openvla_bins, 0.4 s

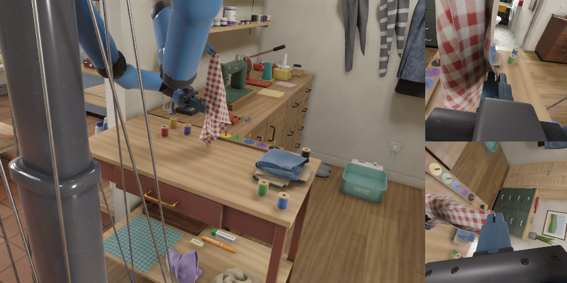R -4 -332 1187, 74 43 51, 55 -83 -8, 2. L -32 -127 1234, 77 52 -37, -57 31 -76, 6. Base. Camera 1419, 7 -91 -42

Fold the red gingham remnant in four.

127 128 129 130 126 132 0 120 125 126 125 119 129 1 128 128 128
